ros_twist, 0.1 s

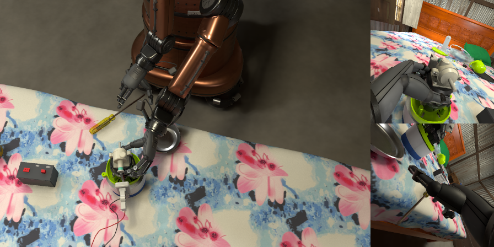R 515 -83 47, 18 -28 -94, 90 -34 27, 37, tips 89 36 60, 19 100 99, 4 71 105, -8 30 54. L 772 -5 137, 56 -76 -35, -81 -59 -1, 56, tips 13 -4 106, 18 -71 106, 3 -72 105, -10 -77 102. Camera 1172 264 1273, -44 -11 -89, -25 97 1

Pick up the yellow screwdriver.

right_twist: {linear: {x: 0.061, y: -0.054, z: 0.018}, angular: {x: 0.11, y: 0.18, z: 0.90}}
right_gripper: {position: 0.046}
right_thumb: {thumb_x: -0.242, thumb_y: -0.062, thumb_z: 0.098}
right_index: {index_x: 0.005, index_y: -0.011, index_z: 0.004}
right_middle: {middle_x: 0.000, middle_y: 0.000, middle_z: 0.000}
right_ring: {ring_x: 0.001, ring_y: 0.038, ring_z: -0.001}
left_twist: {linear: {x: 0.000, y: 0.000, z: 0.000}, angular: {x: 0.00, y: 0.00, z: 0.00}}
left_gripper: {position: 0.041}
left_thumb: {thumb_x: 0.000, thumb_y: 0.000, thumb_z: 0.000}
left_index: {index_x: 0.000, index_y: 0.000, index_z: 0.000}
left_middle: {middle_x: 0.000, middle_y: 0.000, middle_z: 0.000}
left_ring: {ring_x: 0.000, ring_y: 0.000, ring_z: 0.000}
